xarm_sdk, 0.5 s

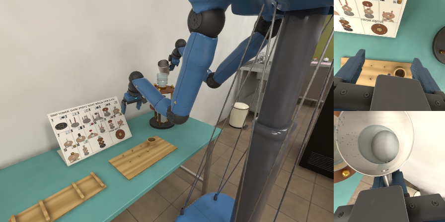R 694 -165 433, 63 -19 -76, 64 -44 63, 15. L 565 258 244, 38 2 -93, 6 -100 0, 94. Base. Camera -312 683 662, 71 -57 -41, -62 -78 1
right.set_servo_cartesian([694.2, -165.3, 433.0, 140.0, -9.0, 63.0])
right.set_gripper_position(134)
left.set_servo_cartesian([565.5, 257.6, 244.1, 180.0, -22.1, 3.6])
left.set_gripper_position(850)
base.move(0.0, 0.0, 0.0)

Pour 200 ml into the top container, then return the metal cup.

right.set_servo_cartesian([694.1, -196.6, 431.8, 141.9, -9.7, 62.7])
right.set_gripper_position(0)
left.set_servo_cartesian([565.0, 257.7, 244.4, 180.0, -22.2, 3.6])
